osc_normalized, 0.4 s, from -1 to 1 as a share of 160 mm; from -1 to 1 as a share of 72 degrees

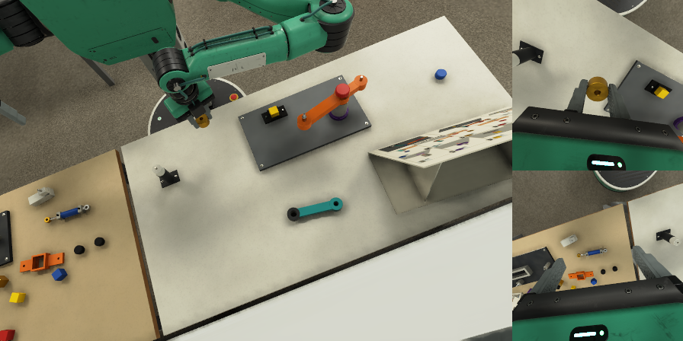R 399 -291 320, 0 0 -100, 0 100 0, 110. L 428 157 156, 1 0 -100, -39 92 -1, 33. Camera 899 310 891, -36 -5 -93, 23 96 -14

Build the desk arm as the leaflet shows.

[0.000, 0.000, 0.000, 0.000, 0.000, 0.000, -1.00, -0.036, 0.504, 0.089, -0.001, 0.003, -0.171, 1.00]
